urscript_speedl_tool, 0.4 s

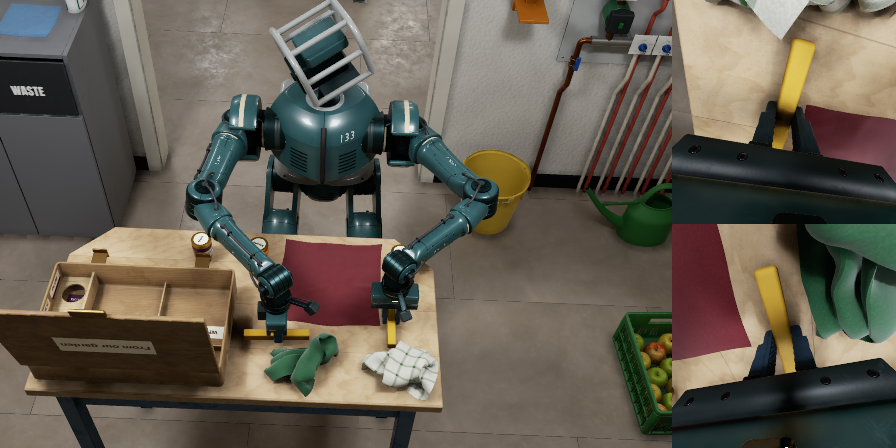R -90 1569 1016, 1 100 0, 2 0 -100, 20. L 185 1571 1064, 0 100 0, -100 0 2, 20. Base. Camera 1586, 2 75 66, 100 -3 0

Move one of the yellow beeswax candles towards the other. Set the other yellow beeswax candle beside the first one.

speedl(in_tool([0.073, -0.081, -0.070, 0.00, -0.01, 0.05]), a=5) # right
rq_move(219) # right
speedl(in_tool([0.000, 0.000, 0.000, 0.00, 0.00, 0.00]), a=5) # left
rq_move(218) # left
set_base([0.000, 0.000, 0.000])
